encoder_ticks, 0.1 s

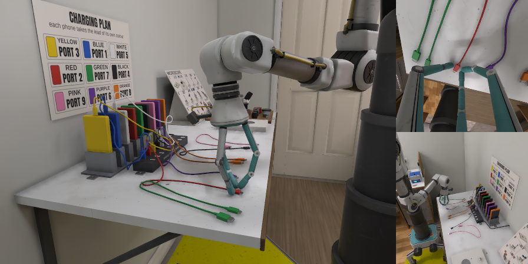R joints 0 5 -45 107 11 -106 153, 299 6 14, -14 3 -99, -26 -97 0, 16, tips 0 -31 199, 5 2 199, -5 2 198. Torso joints 520. Base. Camera 214 562 286, 30 -92 -25, -95 -30 -2
2044,2110,1537,3261,2177,838,3787,16,0,-31,199,5,2,199,-5,2,198,520,0,0,2048

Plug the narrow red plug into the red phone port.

2045,2108,1536,3258,2176,838,3788,13,0,-31,199,3,1,198,-3,1,198,520,0,0,2048
